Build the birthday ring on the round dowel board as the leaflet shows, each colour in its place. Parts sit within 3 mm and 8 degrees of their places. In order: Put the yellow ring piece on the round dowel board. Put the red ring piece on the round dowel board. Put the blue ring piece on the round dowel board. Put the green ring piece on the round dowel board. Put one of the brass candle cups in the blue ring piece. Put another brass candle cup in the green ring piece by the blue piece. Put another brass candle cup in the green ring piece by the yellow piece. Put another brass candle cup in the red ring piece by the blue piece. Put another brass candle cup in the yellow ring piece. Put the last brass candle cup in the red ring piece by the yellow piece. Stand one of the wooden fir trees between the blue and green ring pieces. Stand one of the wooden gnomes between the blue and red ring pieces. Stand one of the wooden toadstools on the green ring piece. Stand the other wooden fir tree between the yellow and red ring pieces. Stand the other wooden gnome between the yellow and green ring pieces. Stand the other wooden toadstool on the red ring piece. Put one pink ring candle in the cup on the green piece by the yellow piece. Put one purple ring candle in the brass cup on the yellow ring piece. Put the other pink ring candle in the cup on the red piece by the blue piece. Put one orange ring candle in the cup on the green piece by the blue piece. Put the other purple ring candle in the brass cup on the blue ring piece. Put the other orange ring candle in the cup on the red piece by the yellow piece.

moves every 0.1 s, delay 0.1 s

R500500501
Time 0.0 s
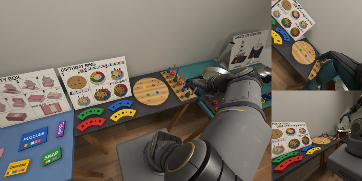C551 R567606328500600500468500595081t513490603i518589604m503589605e524551248

B500495500
B501483500
B502468500
B503454501
B504446501
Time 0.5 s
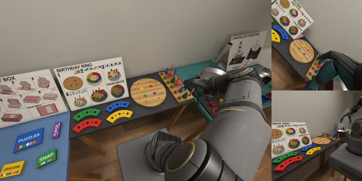C551 R572605330500600500467500594081t513490603i518589604m503589605e527551250

B504443501
B504446501
B503454501
B502467500
B501483500
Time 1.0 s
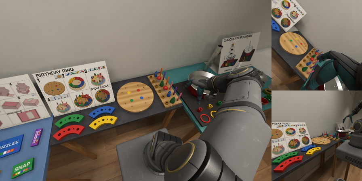C551 R564605329500600500467500595081t513490603i518589604m503589605e520550250

hold
hold
hold
hold
hold
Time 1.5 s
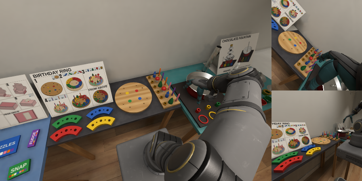C551 R567604330500600500467500595081t513490603i518589604m503589605e524550250

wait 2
R500503501e500503500
R500511501e500511500
R500520501e500519500
R500528501e500525500
R500532501e501527500
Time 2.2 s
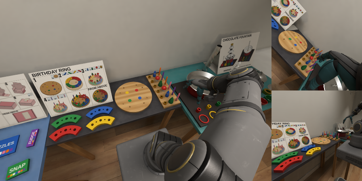C551 R564605331500600500466500594081t513490603i518589604m503589605e522551251

R500530501e500527500
R500528501e500527500
R500526501e500527500
R500523501e500527500
R500516501e499523500
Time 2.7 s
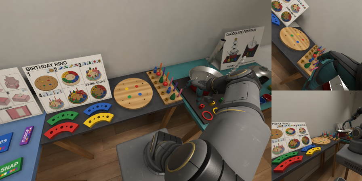C551 R569607329500600500466500594081t513490603i518589604m503589605e527551250

hold
hold
hold
hold
hold
R496501504
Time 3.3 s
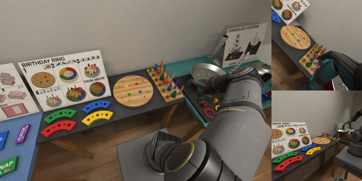C551 R567599331500600500467500594081t513490603i518589604m503589605e524545252

R491502506
R483503511
R477505514t500501500
R468506519i500499500m500499500
R461508523t501500500i500499500m500499500
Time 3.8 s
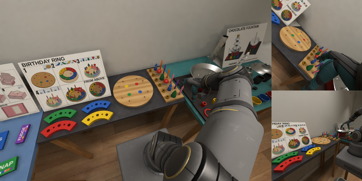C551 R561600335500600500467500594081t513490603i518589604m503589605e524545251

R453509527t500500501
R448510530i500499500m500498500
R445510532
R444510533t500502501i500499501m500498500
R443510531
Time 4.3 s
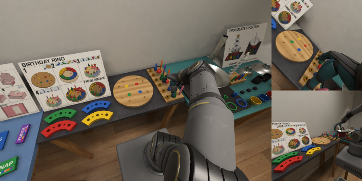C551 R543603345500600500467500594081t513490603i518587605m503587605e523545251

R441509528t500502501i500498501m500498500
R439510523t500504501i500495501
R437512518t500501500i500498500m500498500
R436513511501501501500t500505501i500498500m500497500
R435513504t500512502i500494501m500495500
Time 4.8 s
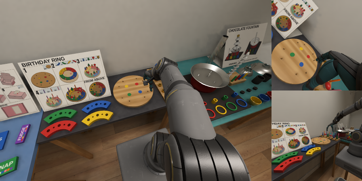C551 R515609356501600500467501594077t513495605i518583606m503585605e523543256

R435512497t500502500i500499500m500499500
R436512490t500498499m500499500e487501500
R438511484t500498499i500501499m500499500
R440511479500500500500t500498499m500499500
R440512476t500505500i500497500m500497500
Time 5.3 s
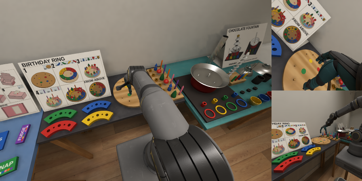C551 R487614353500600500468500595070t513499605i518581606m503582605e519543257

R441513475t499500500i500499500m500499500
R442515473500501501500m500499500
R444518471t500499500
R449520470t500505500i500497500m500498500e484506497
R456521472t500500499i500499500m500499500e489503502
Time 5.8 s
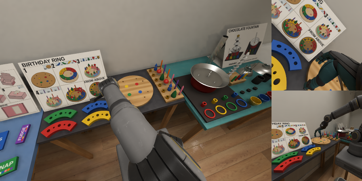C551 R462620341501600501469500595068t513499605i518580605m504580605e511546254

R471515481t500505500i500496500m500497500e497499506
Rt500498500i500501500m500501500e502497509
R493503496t500499500i500501500m500499500
R486508491m500501500e497500504
R477515483t500501500i500499500m500499500e489504500
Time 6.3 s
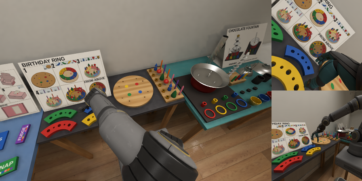C551 R452625335500600501469500595065t513501605i518578605m504578605e509546256

R474518480t500500499i500499500e487505499
R479517481t500501500i500501500e488505499
R485513486t500499500i500500499e492503500
R491509491i500499500
R495505496i500499500
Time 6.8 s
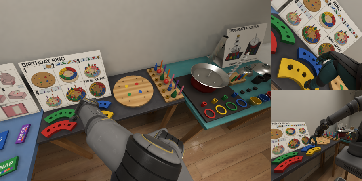C551 R443632327500600501469500595064t513501604i518578605m504578605e505548256

R499502499
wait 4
R501499502
hold
hold
R501499501
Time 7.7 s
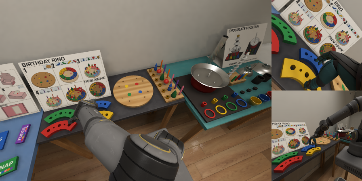C551 R442633326500600500469500595065t513500604i518577605m504578605e504548256

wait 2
R501501501
R502505500
R503510500e497500503
R503516500
R503520500
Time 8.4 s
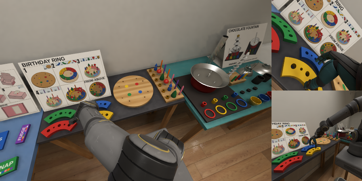C551 R443635326500600500469500595065t513500604i518577605m504578605e503548256

R502521501
R502520501
R501517501
R501514501
R501509501
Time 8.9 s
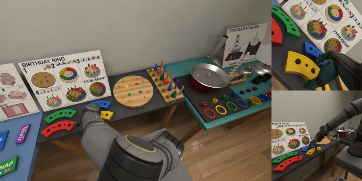C551 R443643326500600500469500595065t513500604i518577605m504578605e499551256

hold
hold
R501500501t500503500i500497500m500497500
Rt500509500i500491500m500492500
Rt500512500i500489500m500488500
Rt500510500i500494500m500497500
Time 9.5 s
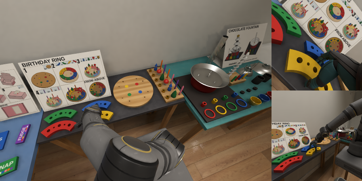C551 R443645326500600500469500595062t513502604i518576605m504576605e497551256

Rt500501500i500499500m500499500
Rt500508499i500494499m500497499
Rt502524496i500483498m500490499
Rt503537489i499474494m500486497
Rt504538488i499474494m500486497
Rm500486497
Rt503532491i500478495m500488497
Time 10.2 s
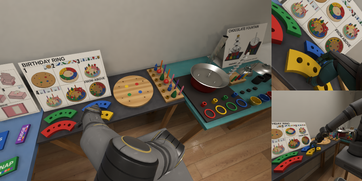C551 R444645326500600500469500595044t513511604i517567605m503567605e497551256

Rt502526494i500482497m501490498
Rt501519497i500487498m501493499
Rt500514498i499490499m500494499
R501499501t500509499i499493499m500496499
R501495501t500507499i499495499m500497499
R500489501t500509499i500494499
R500480501t501515498i500491499m500495499
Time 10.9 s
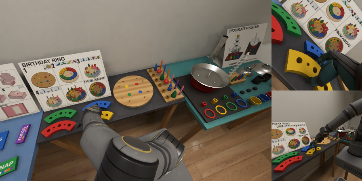C551 R444645326500600500469500595046t513509604i517567605m503567605e497551256

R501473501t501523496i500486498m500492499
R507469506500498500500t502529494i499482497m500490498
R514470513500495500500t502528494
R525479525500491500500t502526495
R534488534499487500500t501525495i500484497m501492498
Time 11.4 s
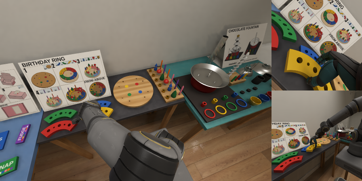C551 R445634328500600501467499594044t513510604i517567605m503567605e505547257

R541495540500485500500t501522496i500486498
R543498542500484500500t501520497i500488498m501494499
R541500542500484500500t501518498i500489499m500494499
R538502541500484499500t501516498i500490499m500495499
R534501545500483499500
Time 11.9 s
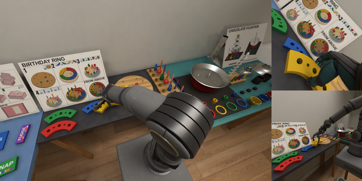C551 R460631343499600500448500585045t512510605i518567605m504567605e520541273

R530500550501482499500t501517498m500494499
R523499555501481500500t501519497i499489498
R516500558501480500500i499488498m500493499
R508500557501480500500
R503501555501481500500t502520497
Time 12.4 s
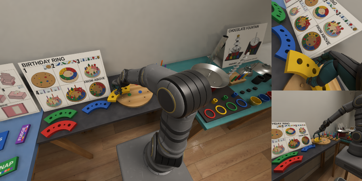C551 R471631362500600500429500571045t512510605i518567605m503567605e526543291

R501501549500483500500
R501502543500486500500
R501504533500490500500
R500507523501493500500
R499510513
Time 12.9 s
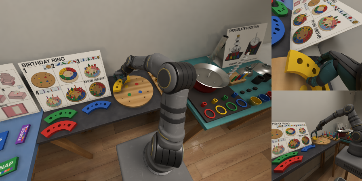C551 R472632385500600499413501549045t513510605i517567605m503567605e529552311

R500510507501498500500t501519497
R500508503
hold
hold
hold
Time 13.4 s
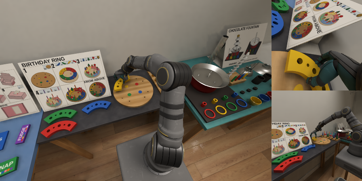C551 R472636388501600500411500546045t513510605i517567605m503567605e530556316

hold
hold
hold
R500499499
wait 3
R500500500503498500500
R499500499505497499500
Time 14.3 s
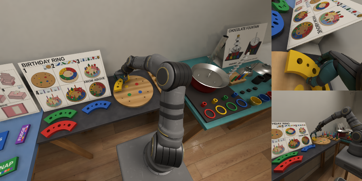C551 R472636388500600501411500546045t513510605i517567605m503567605e530555316

R499501499505498499500
hold
R500502500
R501502501
R501504501
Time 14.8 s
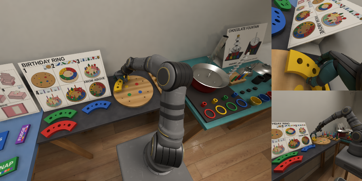C551 R472637388501600506410499544045t513510605i517567605m503567605e530555315

R501504501
R501505500
R500504500
R500503500
hold
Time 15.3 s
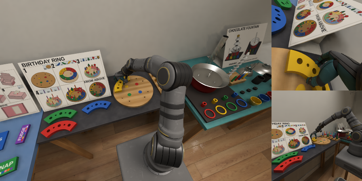C551 R472639388501600505410499544045t513510605i517567605m503567605e530556316

hold
R500502500
R500503500
R500504500
R500505500
hold
Rt500520497
R500502500t501521496i500488498m500493498
R500500500
R500498500
R500497500t501521497
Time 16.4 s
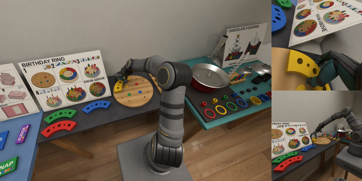C551 R471639388501600506410499544044t512510604i517566605m503567605e530556316

R500497500
hold
Rt501520497
hold
Rt501519498i500489499m501494499
hold
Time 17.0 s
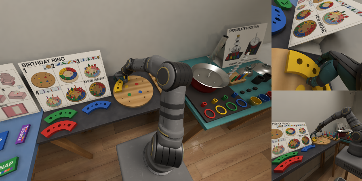C551 R471638388501600505410499544045t512510604i518566605m503567605e530555316

hold
R500501500t501520497
hold
R500502500t501515498i499491499m500495499
Rt500505500i500497500m500498500
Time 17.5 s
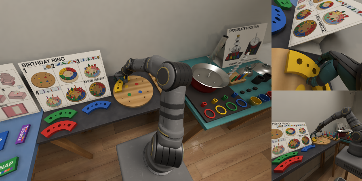C551 R471639388501600506410499544045t512510605i518567605m504567605e530556316

Rt500499500i500501500m500501500
Rt500499500i500501500m500501500
Rt500499500i500502500m500502500
Rt500498500i500502500m500503500
R501500501t500495500i500506500m500506500
Rt501493500i500508500m500507500
Rt501496500i500506500
hold
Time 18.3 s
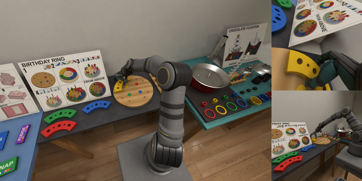C551 R472639388501600505410499544058t512503605i518574606m504574606e530556316

hold
hold
R500495500
R500489500i500501500
R500481497
R500477492500502500500
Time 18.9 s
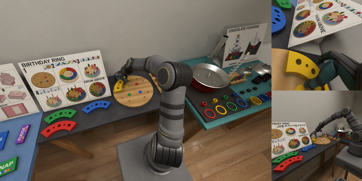C551 R472637388501600506410499544062t513502605i518577606m504577605e530555316

R499480479499506500500
R498487465498511501500m500501500
R497493451498515501500
R495496442498518501500
R490498438497519501500
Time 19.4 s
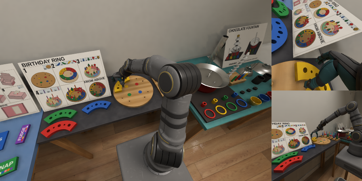C551 R471631375501600504417499555063t513502605i518577606m504577605e529548304

R484500437497519501500t500499500
R478501442497517501500
R473501448498516501500
R467501456498513500500
R462502463499512500500
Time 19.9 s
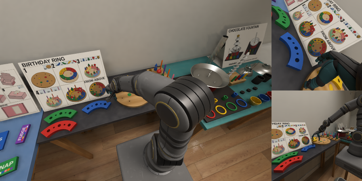C551 R463631350500600501434500575064t513501605i518577606m504577605e523541282

R457502468499510500500
R451502469500510501500
R445502470500510501500
R442502471501510501500
R441502472500510501500e470516539
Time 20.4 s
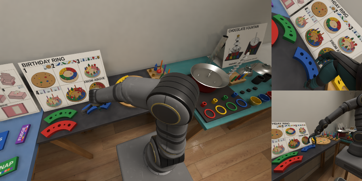C551 R443632335501600500445501584064t513501605i518577606m504577605e519542285

R442502471500510501500e464520535
R442502470500510501500e458524529
R441502470500509501500e452528521
R442503471501509501500e449531513
R444504472500509501500
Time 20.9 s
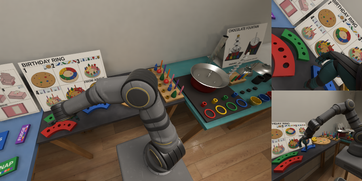C551 R420633324501600500457500590064t513501605i518577606m504577605e504550299

R448505473500508501500
R455505476500507500500
R463508481500505500500
R473514487
R483520492
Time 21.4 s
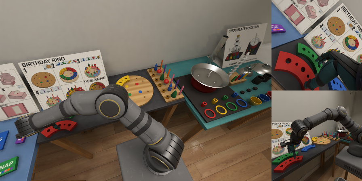C551 R397635312501600500468501595064t513501605i518577606m504577605e483565298

R491521496
R496519498
R499515499500500501500
R500512499
R501507500
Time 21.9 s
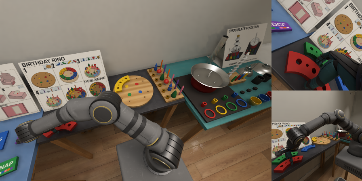C551 R393644310501600500469500595064t513501605i518577606m504577605e478571297

hold
hold
Rt500503500i500497500m500496500
Rt500508500i500492500m500491500
Rt500511500i500489500m500489500
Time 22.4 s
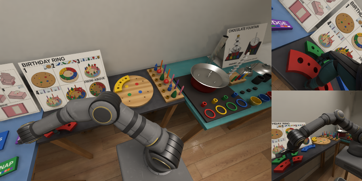C551 R393645310500600500469500595063t513501605i518577606m504577605e477572297

Rt500509500i500495500m500495500
Rt500503500i500496500m500500499
Rt500502500m500498500
Rt500508499i499494499m500495499
Rt501515498i499490499m500493499
Rt501516498
Rt501517498i500488499m500493499
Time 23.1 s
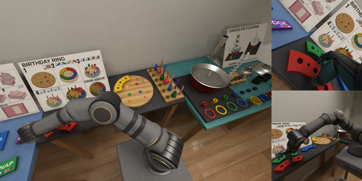C551 R393645310500600500469500595045t513510605i517567605m504568605e477572297

Rm500492499
hold
Ri500489498m500493499
hold
R500498501
R500494501
R501488501
R501479500
R503473500
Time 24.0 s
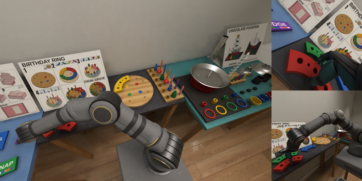C551 R393643310500600500469500595045t513509605i518566605m504567605e478571297

R508471503500501500500
R516474507500502500500e515484505
R528482513500503500500
R539491518500504500500
R550496523500505500500
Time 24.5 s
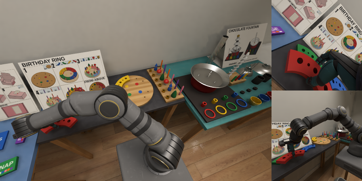C551 R399633312500600500471500596045t513509605i518566605m504567605e483565298

R556498527500506500500
R560497530500506499500
R561497531500506499500
R561496530500506499500
R561497530500506499500
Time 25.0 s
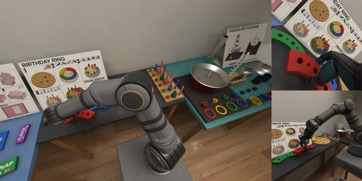C551 R423632324500600500479500598045t513509605i518566605m504567605e500552298

R561497529500506499500t500518497
R560497530499507499500
R559497531499508500500
R557497534500508500500
R557498538500509500500
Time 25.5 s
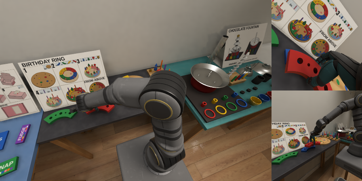C551 R446631335500600500487500599045t513509605i518566605m504567605e515543288

R557499541500509499500
R556499543500511499500
R553499545500511499500
R549499547500512500500
R546500550500513500500
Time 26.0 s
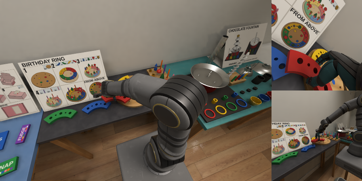C551 R471631355500600500503500600045t513510605i518566605m504567605e521541283

R544501551500514500500
R542500552501514500500
R541500552501514500500e506508531
R540499552501514499500
R540500550500514499500
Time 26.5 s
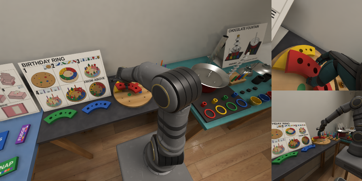C551 R490631376500600500523500597045t513510604i518566605m504567605e523543292

R537500547501513500500
R534501542501512500500
R530501537501510500500
R524502530500508500500
R518503523500506500500
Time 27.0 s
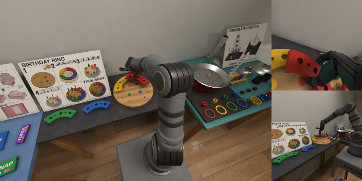C551 R504631395500600500540500592045t513510604i518566605m503567605e525548305

R510506514501504500500
R505507506
R501505502
hold
hold
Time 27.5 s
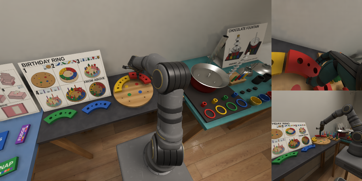C551 R508634400500600500544499590045t513510604i518566605m503567605e525551310

hold
R499500501499501499500
R498501501498501498500
R497502502498501498500t502517498i499490499m500493498
R498503501
R499504501
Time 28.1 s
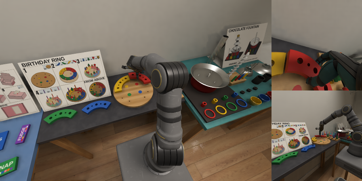C551 R507634400502600499545500589045t513509605i518567605m503567605e525552311

R500504500
R500505500
R500505500
R500506500
R500505500t500518497
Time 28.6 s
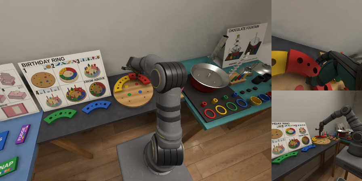C551 R507636400502600499545500589045t514509605i518567605m503567605e524553312

R501506500
R501506500
R501507500
R501507500
hold
